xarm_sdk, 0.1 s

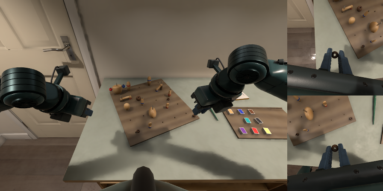R 404 -188 182, 28 8 -96, 26 -97 0, 17. L 405 197 173, 48 -13 -87, -26 -97 0, 17. Base. Head 0 41. Camera 113 1 503, 75 0 -66, 0 -100 0
right.set_servo_cartesian([403.8, -188.4, 181.7, -179.9, -17.0, 15.0])
right.set_gripper_position(132)
left.set_servo_cartesian([404.7, 197.0, 173.4, 179.7, -29.7, -14.7])
left.set_gripper_position(133)
base.move(0.0, 0.0, 0.0)
head.move(-0.1, 41.2)

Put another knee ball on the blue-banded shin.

right.set_servo_cartesian([403.9, -188.9, 181.6, -179.8, -17.0, 14.9])
right.set_gripper_position(2)
left.set_servo_cartesian([404.7, 196.9, 173.5, 179.8, -29.7, -14.7])
left.set_gripper_position(2)
base.move(0.0, -4.2, 0.0)
